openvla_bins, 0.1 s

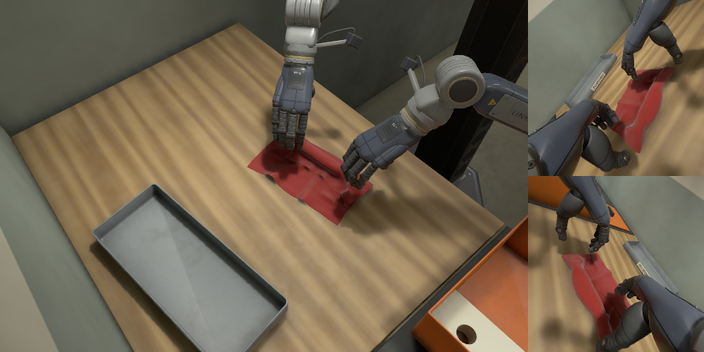R 79 -106 912, 5 59 80, -21 79 -57, 89, tips 16 -6 124, 21 96 126, 4 100 125, -13 101 122, -28 100 105. L 206 -16 833, 4 58 81, 97 -23 12, 53, tips 15 -13 125, 21 -81 125, 4 -81 125, -12 -81 121, -27 -84 109. Base. Camera 1574, -5 -58 -81

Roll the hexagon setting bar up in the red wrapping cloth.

129 130 130 125 125 130 184 128 130 128 128 125 128 128 125 128 128 125 128 128 127 128 123 125 132 126 127 129 141 128 128 128 128 128 128 128 128 128 128 128 128 128 128 128 128 128 128
